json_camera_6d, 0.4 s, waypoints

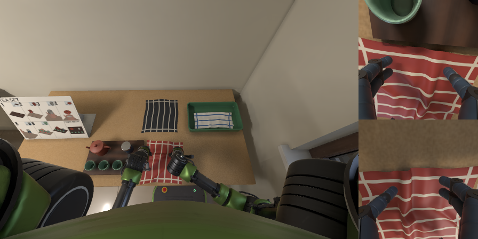R -9 249 845, 0 50 86, 1 86 -50, 72, tips 0 -45 145, 12 44 147, -12 44 147. L -188 244 847, 0 50 87, -1 -87 50, 89, tips 0 54 146, 12 -52 147, -12 -52 147. Base. Camera 1655, 0 -48 -87
{"right": {"position": [-0.009, 0.249, 0.845], "rotation": [1.000, -0.006, 0.004, 0.007, 0.864, -0.503], "gripper": 0.072, "thumb": [0.000, -0.045, 0.145], "index": [0.012, 0.044, 0.147], "middle": [-0.012, 0.044, 0.147]}, "left": {"position": [-0.188, 0.244, 0.847], "rotation": [-1.000, 0.012, -0.005, -0.013, -0.867, 0.499], "gripper": 0.089, "thumb": [0.000, 0.054, 0.146], "index": [0.012, -0.052, 0.147], "middle": [-0.012, -0.052, 0.147]}, "base": [0.000, 0.000, 0.000]}

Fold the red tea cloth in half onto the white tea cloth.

{"right": {"position": [-0.009, 0.256, 0.861], "rotation": [1.000, -0.006, 0.005, 0.007, 0.867, -0.499], "gripper": 0.072, "thumb": [0.000, -0.044, 0.145], "index": [0.012, 0.043, 0.147], "middle": [-0.012, 0.044, 0.147]}, "left": {"position": [-0.188, 0.251, 0.864], "rotation": [-1.000, 0.012, -0.005, -0.013, -0.868, 0.496], "gripper": 0.091, "thumb": [0.000, 0.054, 0.146], "index": [0.012, -0.053, 0.147], "middle": [-0.012, -0.053, 0.147]}, "base": [0.000, 0.001, 0.000]}
